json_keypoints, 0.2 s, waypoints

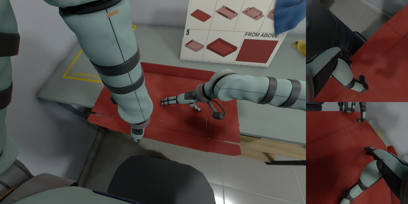R 420 -40 775, 1 0 -100, 4 100 0, 81, tips 13 -32 88, 22 122 80, 4 126 89. L 307 107 792, 49 0 -87, 87 0 49, 28, tips 13 -12 91, 13 -70 93, 3 -36 52. Base. Head 12 48. Camera 196 15 1237, 44 14 -89, 20 -98 -5
{"right": {"points": [419.3, -39.1, 895.1, 418.2, -89.8, 775.2, 422.2, 10.7, 774.9], "thumb": [12.8, -31.9, 88.4], "index": [22.1, 121.9, 79.9], "middle": [3.5, 126.4, 88.6]}, "left": {"points": [248.5, 106.8, 897.1, 328.2, 107.0, 804.3, 286.2, 106.9, 780.7], "thumb": [13.1, -11.7, 90.7], "index": [12.8, -69.6, 92.7], "middle": [3.3, -35.5, 52.2]}, "base": [0.0, 0.0, 0.000], "head": [0.207, 0.838]}

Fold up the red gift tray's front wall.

{"right": {"points": [420.2, -39.3, 884.3, 417.9, -90.8, 764.9, 422.2, 9.4, 763.8], "thumb": [12.3, -30.9, 89.2], "index": [22.1, 122.5, 80.2], "middle": [2.8, 114.4, 99.0]}, "left": {"points": [252.1, 106.5, 905.8, 329.5, 106.5, 811.2, 288.4, 106.4, 789.1], "thumb": [13.1, -12.0, 90.7], "index": [13.4, -67.2, 91.0], "middle": [3.3, -35.6, 52.2]}, "head": [0.204, 0.838]}
